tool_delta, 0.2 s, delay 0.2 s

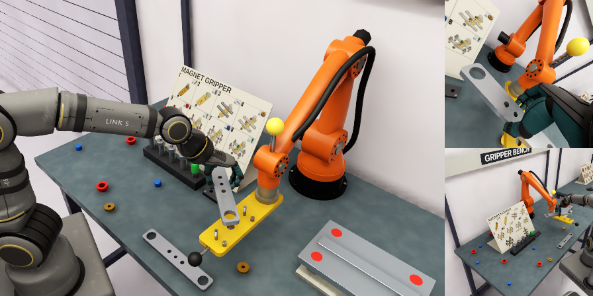R 7 571 627, 0 100 0, 98 0 21, 33, tips 13 16 104, 18 61 105, 3 61 105. Base. Camera 782, 1 60 80, 100 -1 0

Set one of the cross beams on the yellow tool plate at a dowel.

R493506499500500480485t501518496i499490498m500493498 B500500500
